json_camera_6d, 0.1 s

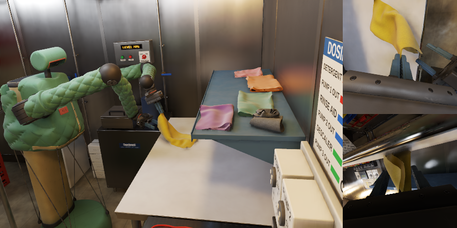R -99 76 1820, 79 37 -48, 60 -32 73, 55. L -64 -16 1761, 43 89 13, -79 30 54, 3. Base. Camera 1646, -8 -94 -34
{"right": {"position": [-0.099, 0.076, 1.820], "rotation": [-0.118, 0.871, 0.478, 0.597, -0.322, 0.734], "gripper": 0.055}, "left": {"position": [-0.064, -0.016, 1.761], "rotation": [-0.442, 0.337, -0.831, -0.785, 0.303, 0.540], "gripper": 0.003}, "base": [0.000, 0.000, 0.000]}

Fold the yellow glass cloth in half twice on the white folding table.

{"right": {"position": [-0.089, 0.082, 1.813], "rotation": [-0.121, 0.869, 0.479, 0.595, -0.323, 0.736], "gripper": 0.058}, "left": {"position": [-0.064, -0.016, 1.760], "rotation": [-0.442, 0.337, -0.831, -0.785, 0.303, 0.540], "gripper": 0.006}, "base": [0.000, 0.000, 0.000]}
